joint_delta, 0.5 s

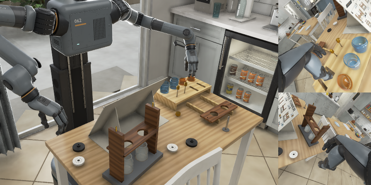R joints 86 118 -110 129 109 -29 -27, 441 -377 292, 0 0 -100, 78 62 0, 41, tips 17 18 124, 26 75 125, 6 76 125, -15 76 121. L joints -40 55 32 99 97 -63 -60, 303 586 173, 0 0 -100, -87 50 0, 68, tips 17 -5 124, 27 -89 125, 6 -89 125, -13 -40 67. Torso joints 734. Base. Camera 1259 -703 937, -64 58 -51, 66 75 3

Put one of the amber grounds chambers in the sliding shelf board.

R500500500500500500500501t500500500i500500500r500500500 L473458518460511492423501t500501500i500501500m500500500r500500500 B500500500
